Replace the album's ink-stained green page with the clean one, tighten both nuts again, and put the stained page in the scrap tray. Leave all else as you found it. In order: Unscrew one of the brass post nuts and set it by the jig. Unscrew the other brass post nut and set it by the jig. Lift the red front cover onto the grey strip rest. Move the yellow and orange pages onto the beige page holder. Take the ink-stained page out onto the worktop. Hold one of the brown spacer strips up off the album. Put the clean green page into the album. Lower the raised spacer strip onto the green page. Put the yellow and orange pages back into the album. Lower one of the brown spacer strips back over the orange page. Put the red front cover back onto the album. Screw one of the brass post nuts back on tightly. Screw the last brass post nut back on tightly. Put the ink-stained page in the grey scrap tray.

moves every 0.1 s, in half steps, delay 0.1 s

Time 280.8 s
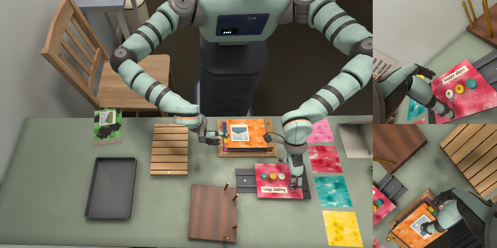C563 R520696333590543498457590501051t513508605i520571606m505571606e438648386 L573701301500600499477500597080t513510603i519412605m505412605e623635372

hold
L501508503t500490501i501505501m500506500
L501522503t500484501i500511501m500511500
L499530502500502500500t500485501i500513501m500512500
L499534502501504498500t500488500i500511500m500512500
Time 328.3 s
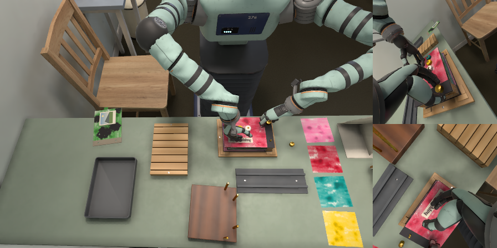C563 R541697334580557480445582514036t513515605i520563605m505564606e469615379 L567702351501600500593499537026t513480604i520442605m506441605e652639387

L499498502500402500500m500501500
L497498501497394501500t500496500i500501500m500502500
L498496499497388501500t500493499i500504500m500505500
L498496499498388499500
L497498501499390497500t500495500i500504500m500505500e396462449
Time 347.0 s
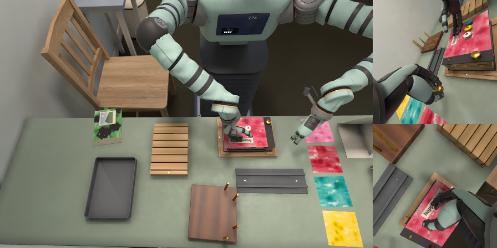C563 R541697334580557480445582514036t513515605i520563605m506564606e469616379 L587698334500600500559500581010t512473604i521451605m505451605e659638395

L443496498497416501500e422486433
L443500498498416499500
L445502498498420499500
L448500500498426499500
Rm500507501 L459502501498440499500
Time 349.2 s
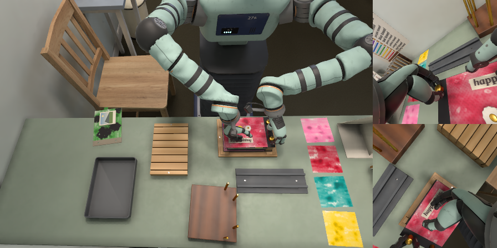C563 R541697334580557480445582514036t513515605i520563605m505563605e469615379 L566701333500600500452501588010t513473604i520450605m505451605e623632372

hold
Rm501507501
L499500502
L499500502500508500500
L499500502502546501500
L499500502502586501500
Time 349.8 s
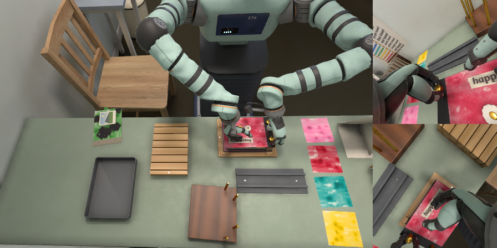C563 R541697334580557480445582514036t513515605i520563605m506564605e469615379 L566702333500600500459500591010t513473604i520451605m505451605e624633372

L501500503500606500500
Rm500507501 L499500502500610500500e577528538
L499500502500610500500
L501500503502610501500
L499500502502606501500
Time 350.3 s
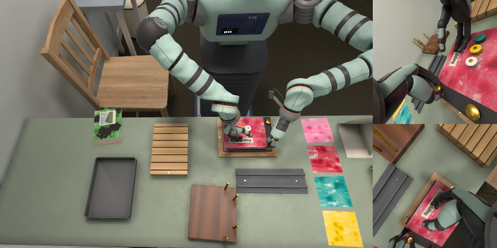C563 R541697334580557480445582514036t513515605i520563605m506564605e469615379 L566702333502600501554499584009t513473604i520450605m505450605e644640381

L500498500499602502500m500505497
L500498500499604502500
L498498499501608503500
L499498502501610503500
L499498502501610503500t500490497m500504499
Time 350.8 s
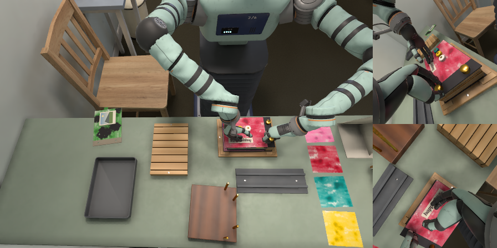C563 R541697334580557480445582514036t513515605i520563605m505564605e469615379 L566702333501600500600499501009t514473604i520450605m505451604e644648380

L499498502502610501500
L496498503500606500500t500492498m500503500
L497498501500574500500t501497499i499503499m500502499e423514474
L499498502t501500500i500499500m500500499
L501498503499470497500t500501500i500498500m500498499
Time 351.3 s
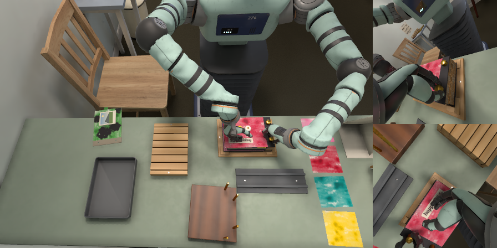C563 R541698334580557480445582514036t513515605i520563605m505563605e469615379 L566702333499600500567501426010t514474604i520450605m505451605e624655371

Rm500507502 L501498503499420497500t500501500i500498500m500497500
L502498501500396500500t500502500i500497500m500497500
L502496501499390502500t500504500i500495500m500495500
L502496501499390502500t500506500i500492500m500494501e568470538
Rm500506500 L499496502497390501500t499503500
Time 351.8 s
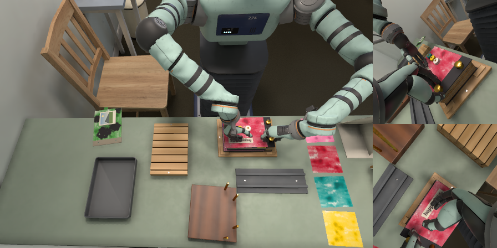C563 R541697334580557480445582514036t513515605i520563605m505564606e469615379 L566702333501600500600499497019t513478604i520446605m505446604e640655378

L499496502497392501500m500496501
L498496504499394502500i500499500m500498500
Rm500506500 L498498504499396502500
L499496502498396504500t500499500m500501500
L497496501497392501500t500495500i500505500m500505500
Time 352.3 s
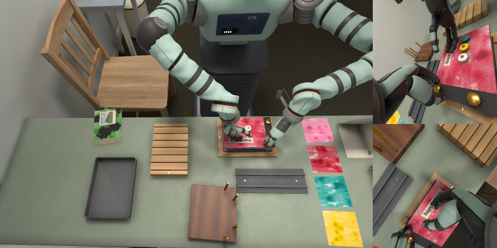C563 R541697334580557480445582514036t513515605i520563605m505563605e469615379 L566702334501600501556499583026t513480604i520441605m505442605e646643382

L498496499498390499500
L498496499498390499500t500495500i500505500m500505500
L497496501496390498500t500496500i500505500m500505500
L499494502497446496500t500496500i500505500m500505500
L499494502499536497500t500496500i500506500m500505500
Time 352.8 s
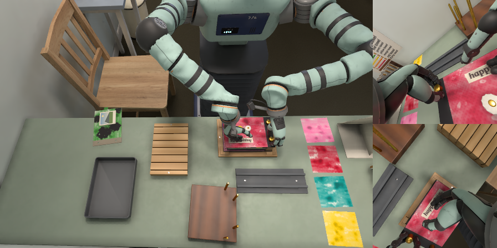C563 R541698334580557480445582514036t513515605i520563605m505563605e469615379 L566702334499600500463500593014t513474605i520448606m505448606e629638373

L502498501500592500500t500501500m500500499
Rm500507501 L504498502500608500500t500495498i499502499m500503498e577530538
L501498503498610499500t501491497i498503498m500505497
L499498502500610500500t501488496i498505497m500506497
L499498502501610503500t501490497i499506498m500506498
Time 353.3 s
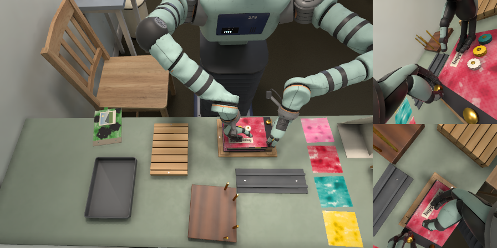C563 R541697334580557480445582514036t513515605i520563605m505564605e469615379 L566702334502600501547499588010t513472604i520449605m505449605e643643380

L500496500501606503500
L500496500499604502500
L497496501501606503500t500491497
L497496501501610503500
L499496502501610503500
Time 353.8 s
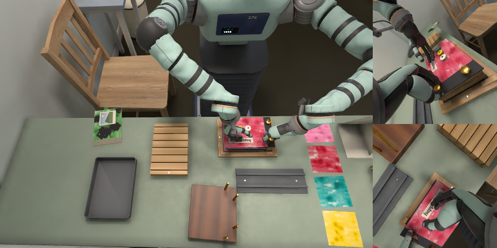C563 R541697334580557480445582514036t513515605i520563605m505563605e469615379 L566702333501600500600499507009t513472604i521450605m505450605e645650381

Rm501507501 L498496504500610500500
L496496503501610498500
L497496501501586498500t500495499i499503499m500503499
L499496502499542497500t500499500i500499500m500499500
L498496504499514497500t500501500i500499500
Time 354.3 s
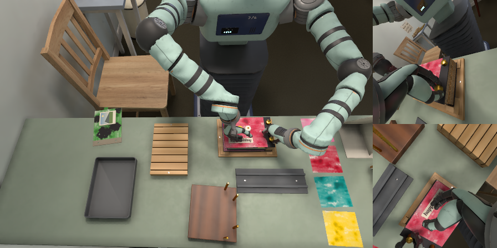C563 R541698334580557480445582514036t513515605i520563605m505563605e469615379 L566702333499600500567501426010t513473604i520450605m505450605e625655372

Lt500501500i500498500m500498500
Lt500501500i500497500m500497500
Lt500502500i500497500m500496500
Rm500507502 Lt500506500i500493500m500493500
Lt500507500
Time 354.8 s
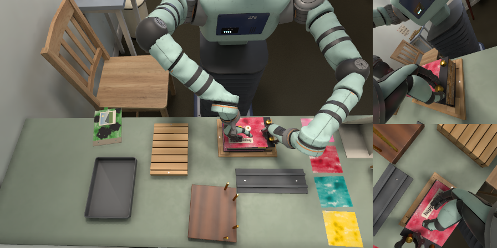C563 R541697334580557480445582514036t513515605i520563605m506564605e469615379 L566702333500600500565500424017t513476605i521447605m505446605e623655371

Lt500503500
Rm500506501 L502498501500496500500m500499500
Rm500506500 L502498501500462500500
L501498503500420500500e571498523
L501496503500396500500
